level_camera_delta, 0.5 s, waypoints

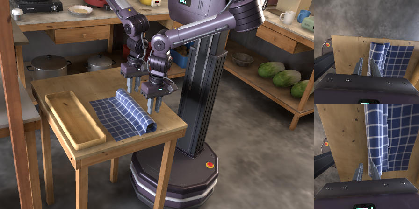R -14 710 1216, 0 100 0, -85 0 -52, 22. L 74 709 1074, 0 100 0, -85 0 -52, 22. Camera 774, 7 54 84, 99 -12 0

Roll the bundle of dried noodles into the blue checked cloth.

R500500500 L498500499
